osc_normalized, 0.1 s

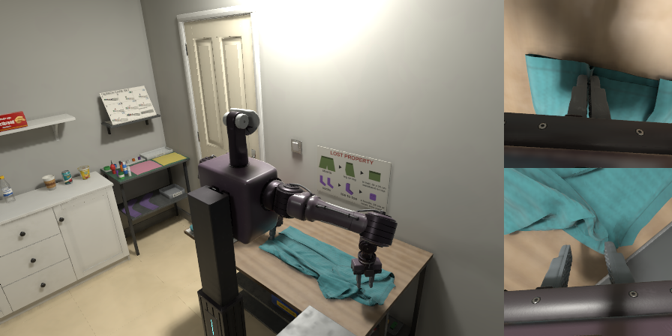R 348 -393 88, 0 0 -100, 72 -70 0, 39. L 408 189 29, -27 -7 -96, 96 -1 -27, 2. Base. Camera -697 -884 1100, 63 68 -39, 71 -70 -7

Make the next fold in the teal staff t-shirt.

[-0.069, 0.054, 0.016, 0.002, -0.002, 0.019, 0.18, 0.000, 0.000, 0.000, 0.000, 0.000, 0.000, 1.00, 0.000, 0.000, 0.000]
